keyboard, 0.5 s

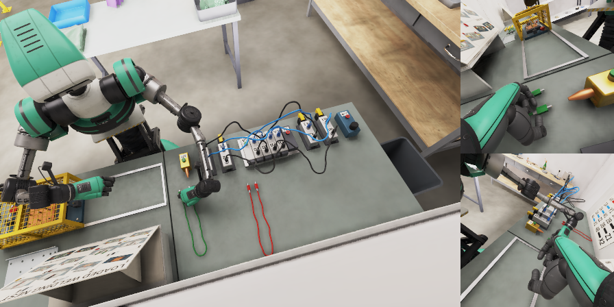R -575 796 286, -9 97 25, 94 0 34, 11, tips 17 28 106, 17 66 108, 6 43 74, -10 40 66, -21 39 59. L -279 989 305, -12 95 29, 93 0 37, 11, tips 17 -28 106, 18 -66 108, 6 -44 74, -10 -40 66, -21 -39 59. Base. Camera 992, -8 89 45, 100 9 0

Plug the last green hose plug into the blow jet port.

R> x1 L> a3 f3 w8 i1 e1
